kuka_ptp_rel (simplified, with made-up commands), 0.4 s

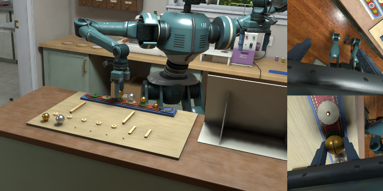R joints 88 106 -105 141 -103 79 -22, 233 -378 65, 0 0 -100, -85 53 0, 38. L joints -33 133 59 113 129 -90 56, 364 204 322, 0 0 -100, 0 -100 0, 110. Torso joints 381. Base. Camera 1588 -613 581, -90 24 -35, 23 97 6

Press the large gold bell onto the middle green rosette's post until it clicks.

R: PTP_REL {A1 -0.69, A2 -0.66, A3 -0.81, A4 -0.68, A5 -0.87, A6 -1.19, A7 0.17}
R: GRIP(28.5)
L: PTP_REL {A1 -0.09, A2 0.24, A3 0.04, A4 -0.21, A5 0.06, A6 -0.01, A7 -0.01}
